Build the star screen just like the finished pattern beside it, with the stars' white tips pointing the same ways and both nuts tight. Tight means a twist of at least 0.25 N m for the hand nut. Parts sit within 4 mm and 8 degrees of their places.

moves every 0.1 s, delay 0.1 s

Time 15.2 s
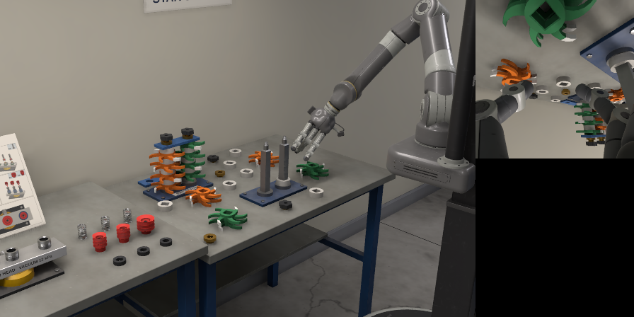C520 R561688806439579507483496401062t500456676i530623659m500541678r470622659e667559786

R489497523501519498500
R487497521500519498500i500503497
R488499520500517498500
R488500518500516498500
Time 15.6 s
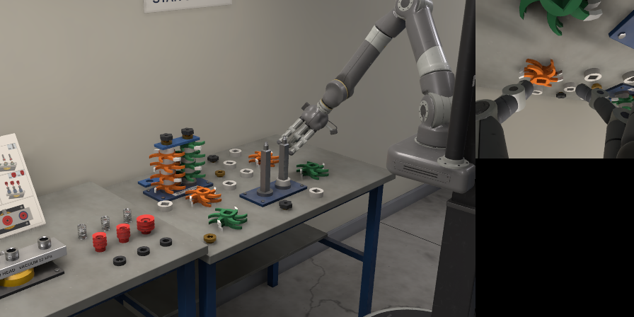C520 R557687817445580523457496410062t500456676i530623659m500541678r470622660e648552776

R487500516500516498500
R486501515501515498500
R487502514501514499500
R487503513500514499500
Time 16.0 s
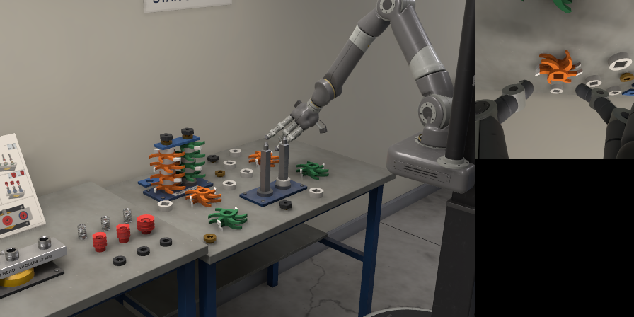C520 R551687825453581534437496423062t500456676i530622659m500541678r470622660e631551766

R486504512499514498500
R484504511500514498500
R484505510500515498500
R483506509500515499500
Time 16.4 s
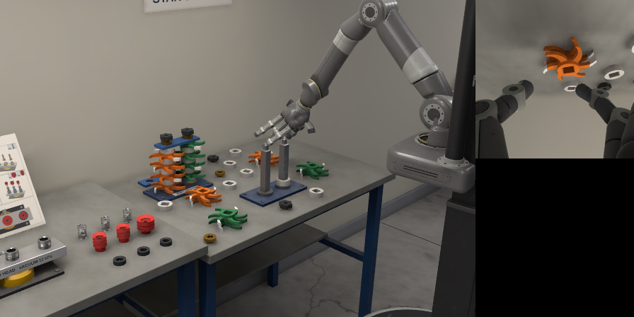C520 R545688831462582542422496438062t500456676i530622659m500541678r470622660e614555756

R480509509500515499500
R477512509499517498500
R476513507499517498500
R477513503500515499500
